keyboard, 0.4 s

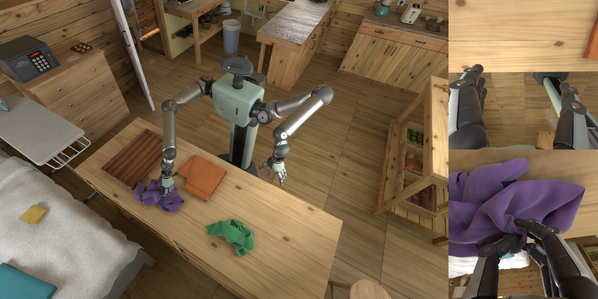R -351 1232 578, -19 93 -32, 82 -3 -57, 2, tips 0 -9 144, 23 -6 143, 0 10 148, -23 -6 143. L 294 1038 613, 0 100 0, -81 0 58, 126, tips 0 76 145, 23 -74 147, 0 -74 147, -23 -74 147. Base. Camera 1312, 2 80 60, 100 -2 0

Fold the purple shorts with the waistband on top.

R> a5 r75 s1 k3 q1 j3 x2
